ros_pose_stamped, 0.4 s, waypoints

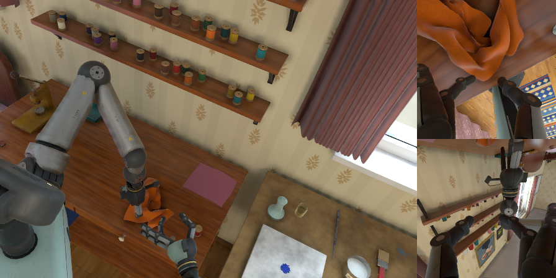R 446 112 1022, -1 100 4, -100 -1 0, 44, tips 0 -32 145, 23 102 129, 0 30 147, -23 103 129. L 352 282 854, 0 0 -100, 12 -99 0, 40, tips 0 30 145, 23 -101 131, 0 -28 147, -23 -102 129. Camera 225 -409 2016, 33 61 -72, 93 -33 15
right_pose: {position: {x: 0.4460, y: 0.1116, z: 1.0224}, orientation: {x: -0.491, y: 0.487, z: 0.512, w: 0.509}}
right_gripper: {position: 0.0443}
right_thumb: {thumb_x: 0.0000, thumb_y: -0.0320, thumb_z: 0.1451}
right_index: {index_x: 0.0230, index_y: 0.1023, index_z: 0.1293}
right_middle: {middle_x: 0.0000, middle_y: 0.0300, middle_z: 0.1466}
right_ring: {ring_x: -0.0230, ring_y: 0.1026, ring_z: 0.1289}
left_pose: {position: {x: 0.3524, y: 0.2815, z: 0.8537}, orientation: {x: 0.998, y: 0.059, z: -0.001, w: 0.002}}
left_gripper: {position: 0.0400}
left_thumb: {thumb_x: 0.0000, thumb_y: 0.0298, thumb_z: 0.1451}
left_index: {index_x: 0.0230, index_y: -0.1011, index_z: 0.1306}
left_middle: {middle_x: 0.0000, middle_y: -0.0279, middle_z: 0.1472}
left_ring: {ring_x: -0.0230, ring_y: -0.1025, ring_z: 0.1291}

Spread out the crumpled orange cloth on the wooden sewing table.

right_pose: {position: {x: 0.4461, y: 0.1120, z: 1.0222}, orientation: {x: -0.491, y: 0.487, z: 0.512, w: 0.509}}
right_gripper: {position: 0.0436}
right_thumb: {thumb_x: 0.0000, thumb_y: -0.0318, thumb_z: 0.1451}
right_index: {index_x: 0.0230, index_y: 0.1024, index_z: 0.1292}
right_middle: {middle_x: 0.0000, middle_y: 0.0299, middle_z: 0.1463}
right_ring: {ring_x: -0.0230, ring_y: 0.1027, ring_z: 0.1288}
left_pose: {position: {x: 0.3525, y: 0.2921, z: 0.8003}, orientation: {x: 0.993, y: 0.119, z: 0.002, w: 0.001}}
left_gripper: {position: 0.0397}
left_thumb: {thumb_x: 0.0000, thumb_y: 0.0299, thumb_z: 0.1452}
left_index: {index_x: 0.0230, index_y: -0.1036, index_z: 0.1282}
left_middle: {middle_x: 0.0000, middle_y: -0.0277, middle_z: 0.1472}
left_ring: {ring_x: -0.0230, ring_y: -0.1024, ring_z: 0.1293}
